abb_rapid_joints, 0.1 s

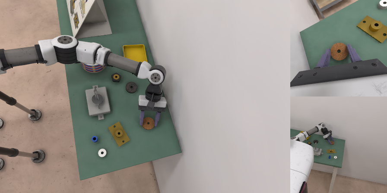R joints -17 77 74 55 69 82 73, 857 -250 18, -20 -64 -74, -96 29 0, 53. Torso joints 555. Camera 683 -390 805, 22 31 -92, 96 -25 15
MoveAbsJ [-17.2,77.1,74.2,54.7,69.4,82.1,73.1], vmax, fine, tool0;
g_MoveTo 53.0;
Set_torso [555.2];

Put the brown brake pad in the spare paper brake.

MoveAbsJ [-17.3,78.2,73.8,55.1,68.9,82.8,72.2], vmax, fine, tool0;
g_MoveTo 42.8;
